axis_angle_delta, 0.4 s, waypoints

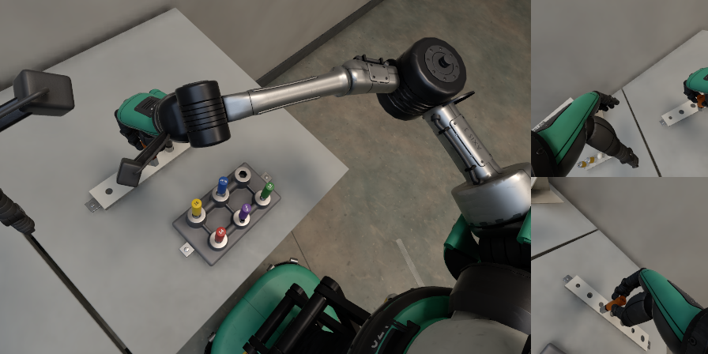R 594 18 166, 2 0 -100, 99 10 2, 8, tips 15 35 123, 24 56 125, 6 60 125, -10 43 56, -22 42 51. L 587 201 316, 0 0 -100, -100 0 0, 96, tips 15 12 123, 21 -106 124, 4 -106 125, -13 -107 122, -28 -104 102. Camera 344 137 664, 12 -41 -90, -73 -65 20

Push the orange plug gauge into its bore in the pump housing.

right position: -5.1 -4.6 0.0; rotation: -0.08 0.05 1.00 5.1; gripper: 0.0; thumb: 0.1 1.6 -0.6; index: -0.2 -0.7 -0.3; middle: 0.0 -1.1 -0.5; ring: 0.0 -0.1 0.0; little: 0.0 0.0 0.0
left position: 0.0 0.0 0.0
